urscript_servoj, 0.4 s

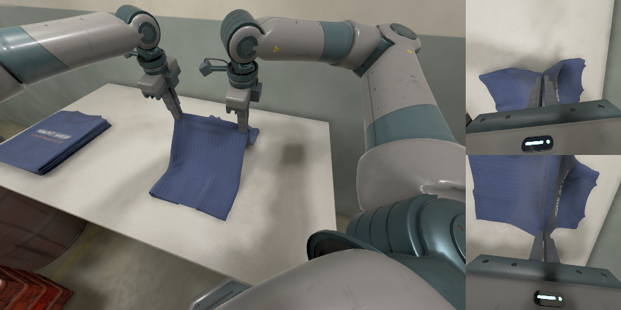R joints 104 51 -86 128 -84 103 -148, 498 -275 1005, 14 -15 -98, 68 -71 21, 5. L joints 103 4 -91 76 98 -82 -64, 666 -112 1004, 14 -15 -98, 68 -71 20, 7. Torso joints 625. Base. Head -28 47. Camera 127 -39 1349, 60 -32 -73, -47 -88 0
servoj([1.8167, 0.8939, -1.4987, 2.2305, -1.4696, 1.8006, -2.5785]) # right
rq_move(244) # right
servoj([1.8014, 0.0703, -1.5959, 1.3205, 1.7038, -1.4329, -1.1179]) # left
rq_move(242) # left
set_torso([0.625])
set_base([0.000, 0.000, 0.0000])
set_head([-0.4878, 0.8195])

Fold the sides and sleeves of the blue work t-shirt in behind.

servoj([1.8403, 0.8884, -1.4949, 2.2220, -1.4462, 1.8111, -2.5796]) # right
rq_move(255) # right
servoj([1.8149, 0.0702, -1.5871, 1.3142, 1.7136, -1.4450, -1.1225]) # left
rq_move(245) # left
set_torso([0.659])
set_base([0.000, 0.000, -0.0006])
